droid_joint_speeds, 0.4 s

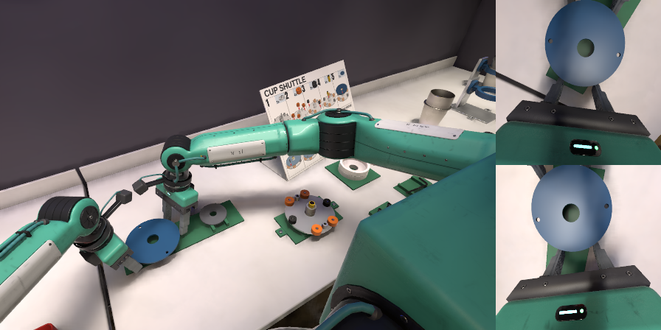R joints 75 -12 -89 58 -94 75 -44, 574 241 889, -10 23 -97, 93 38 -1, 57. L joints 57 71 -70 110 84 -70 -32, 522 370 890, 9 -23 -97, -92 -38 0, 57. Torso joints 664. Base. Camera 78 286 1471, 68 -36 -64, -47 -88 0

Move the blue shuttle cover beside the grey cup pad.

[0.03, 0.02, 0.01, 0.05, 0.00, 0.01, 0.05, 0.49, 0.03, 0.01, 0.02, 0.01, 0.03, -0.05, -0.02, 0.49, 0.000, 0.000, 0.000, 0.000]
